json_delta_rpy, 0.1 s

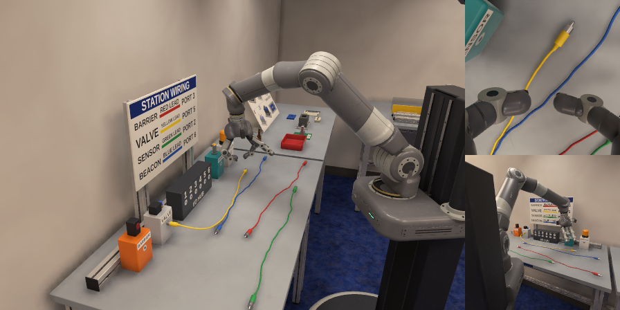R 523 -355 98, -10 -9 -99, -98 -19 12, 22, tips 0 -24 158, 30 124 158, 0 22 160, -30 125 157. Base. Camera 694 1021 699, -9 -92 -39, -100 10 1

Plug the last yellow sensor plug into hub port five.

{"arm": {"position": {"x": -5.6, "y": -12.3, "z": -1.8}, "rotation": {"roll": 0.0, "pitch": -1.0, "yaw": -7.1}}}
